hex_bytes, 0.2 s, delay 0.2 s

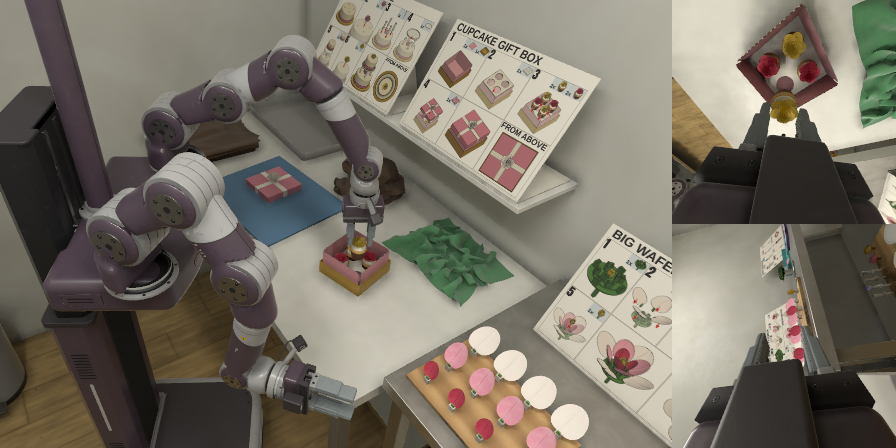R 66 863 543, 95 0 -32, 0 100 0, 47. L 102 832 981, 0 100 1, 100 0 7, 38. Base. Camera 983, 3 62 78, 100 -5 0

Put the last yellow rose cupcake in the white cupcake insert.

8008008008008008007EA7FA80987E800800800A05800800800
